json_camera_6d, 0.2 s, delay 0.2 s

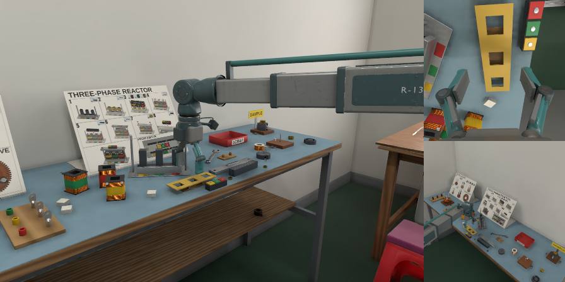R -67 79 941, -1 96 27, 68 21 -71, 78. Base. Camera 384, 1 -97 -26
{"arm": {"position": [-0.067, 0.079, 0.941], "rotation": [0.737, -0.170, 0.655, 0.676, 0.206, -0.707], "gripper": 0.078}, "base": [0.000, 0.000, 0.000]}

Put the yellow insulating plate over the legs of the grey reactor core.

{"arm": {"position": [-0.067, 0.088, 0.942], "rotation": [0.730, -0.172, 0.662, 0.684, 0.202, -0.701], "gripper": 0.078}, "base": [0.000, 0.000, 0.000]}
